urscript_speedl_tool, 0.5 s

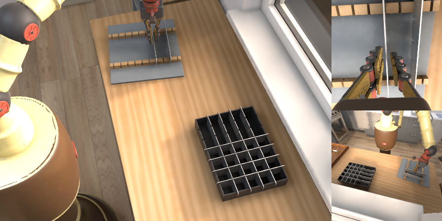R -87 1209 1251, 0 100 0, 99 0 11, 15. Base. Camera 1284, -2 81 58, 100 3 0

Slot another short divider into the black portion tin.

speedl(in_tool([0.000, 0.000, 0.000, 0.00, 0.00, 0.00]), a=5)
rq_move(255)
set_base([0.000, 0.000, 0.000])
